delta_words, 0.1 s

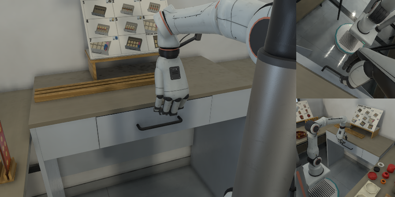R 68 415 810, -20 82 54, 28 58 -77, 24, tips 21 44 177, 30 89 178, 6 89 178, -18 90 173, -40 93 155. Base. Camera 583, -1 44 90, 100 1 0

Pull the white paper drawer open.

R left 1 down 5 tipaway 0t500500500i500500500m500500501r500500500l500500500 B500500500
